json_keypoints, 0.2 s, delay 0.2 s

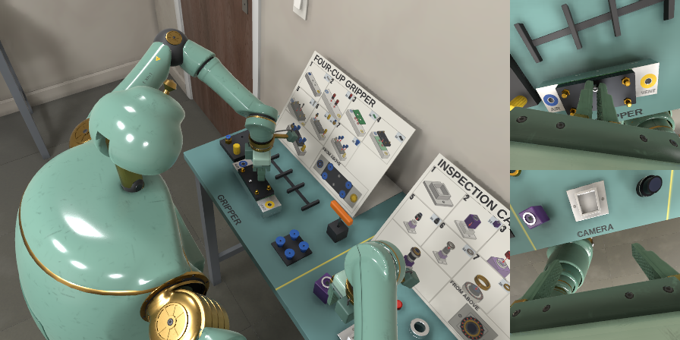R 376 -333 996, -1 0 -100, 0 -100 0, 110. L 485 191 859, 0 0 -100, -50 -87 0, 8. Base. Camera 30 -563 1828, 34 59 -73, 87 -50 0
{"right": {"points": [377.2, -333.4, 1115.9, 375.5, -268.1, 996.0, 375.5, -398.1, 995.8]}, "left": {"points": [484.9, 191.7, 979.5, 478.3, 178.8, 859.5, 492.5, 203.5, 859.5]}, "base": [0.0, 0.0, 0.000]}

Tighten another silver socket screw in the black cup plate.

{"right": {"points": [376.9, -333.5, 1116.0, 375.2, -268.3, 996.1, 375.3, -398.3, 995.9]}, "left": {"points": [483.8, 191.2, 980.1, 478.9, 183.1, 860.0, 491.1, 199.5, 860.1]}}
